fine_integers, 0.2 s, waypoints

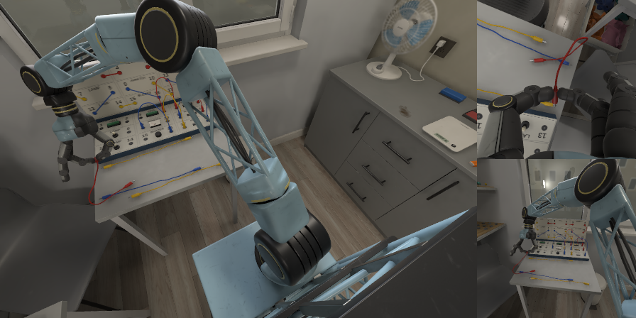R 610 432 123, -36 7 -93, -21 97 15, 4, tips 0 -16 158, 30 95 176, 0 11 160, -30 95 176. Base. Camera 6 170 692, 53 -27 -80, -46 -89 0
60974,43200,12341,3264,-27596,-1597,380,0,-1602,15785,3034,9474,17594,0,1108,15988,-3034,9511,17632,0,0,0

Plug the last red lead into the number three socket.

62738,37384,10053,1838,-26912,-1996,0,0,-946,15449,3034,9482,17586,0,-2,15353,-3034,9473,17649,15,2,-4
